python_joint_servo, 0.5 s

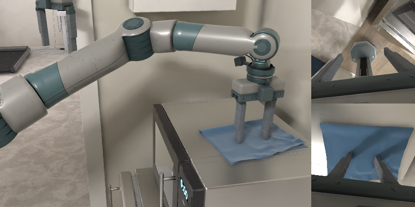R joints 112 16 95 65 67 89 51, 539 -719 15, 0 0 -100, 76 -65 1, 70. L joints 131 8 -86 90 -49 98 -93, 438 -67 208, 0 0 -100, 0 -100 0, 128. Torso joints 741. Camera -246 -932 442, 76 52 -39, 57 -82 0
right.servo_j([1.958, 0.279, 1.649, 1.133, 1.162, 1.558, 0.886])
right.gripper.move(0.070)
left.servo_j([2.293, 0.133, -1.504, 1.576, -0.849, 1.706, -1.621])
left.gripper.move(0.128)
torso.move(0.741)

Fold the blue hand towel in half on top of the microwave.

right.servo_j([1.924, 0.280, 1.609, 1.149, 1.209, 1.583, 1.273])
left.servo_j([2.292, 0.130, -1.505, 1.571, -0.850, 1.707, -1.624])
